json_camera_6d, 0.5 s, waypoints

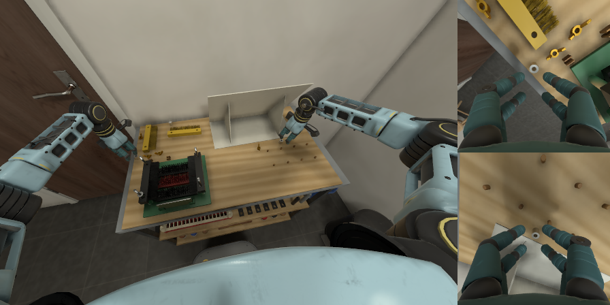R 274 -72 706, -3 46 89, -75 58 -33, 25, tips 18 -20 131, 19 20 131, -19 20 131, -19 -20 131. L -433 4 653, 0 58 81, 88 39 -28, 27, tips 19 22 131, 19 -21 131, -19 -21 131, -19 22 131. Base. Head -11 54. Camera 609, 0 -58 -81
{"right": {"position": [0.274, -0.072, 0.706], "rotation": [0.662, 0.673, -0.330, -0.749, 0.578, -0.325], "gripper": 0.025, "thumb": [0.018, -0.020, 0.131], "index": [0.019, 0.020, 0.131], "middle": [-0.019, 0.020, 0.131], "ring": [-0.019, -0.020, 0.131]}, "left": {"position": [-0.433, 0.004, 0.653], "rotation": [0.476, -0.714, 0.513, 0.879, 0.386, -0.279], "gripper": 0.027, "thumb": [0.019, 0.022, 0.131], "index": [0.019, -0.021, 0.131], "middle": [-0.019, -0.021, 0.131], "ring": [-0.019, 0.022, 0.131]}, "base": [0.000, 0.000, 0.000], "head": [-0.200, 0.949]}

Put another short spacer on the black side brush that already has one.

{"right": {"position": [0.272, -0.073, 0.706], "rotation": [0.662, 0.673, -0.330, -0.749, 0.578, -0.325], "gripper": 0.024, "thumb": [0.018, -0.021, 0.131], "index": [0.019, 0.020, 0.131], "middle": [-0.019, 0.020, 0.131], "ring": [-0.019, -0.020, 0.131]}, "left": {"position": [-0.433, 0.005, 0.653], "rotation": [0.476, -0.714, 0.513, 0.879, 0.387, -0.278], "gripper": 0.027, "thumb": [0.019, 0.022, 0.131], "index": [0.019, -0.022, 0.131], "middle": [-0.019, -0.021, 0.131], "ring": [-0.019, 0.021, 0.131]}, "base": [0.000, 0.000, 0.000], "head": [-0.199, 0.949]}
